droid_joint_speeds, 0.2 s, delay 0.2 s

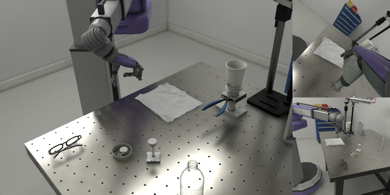R joints 92 88 160 31 -109 -121, 115 -568 187, 0 0 -100, 83 55 0, 84, tips 15 -2 122, 24 97 121, 6 98 123, -9 32 79, -18 32 70. Torso joints 709. Camera 336 -1621 805, -12 83 -55, 99 11 -5

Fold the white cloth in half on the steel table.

done
